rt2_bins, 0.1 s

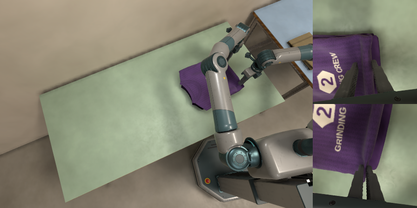R 509 -43 113, -4 13 -99, 31 -94 -14, 8. L 688 14 108, -12 11 -99, 31 -94 -14, 35. Base. Camera 80 564 1234, 33 -3 -94, -19 -98 -3

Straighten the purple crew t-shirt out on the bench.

0 128 128 128 128 128 128 241 128 128 128 128 128 128 186 128 128 128
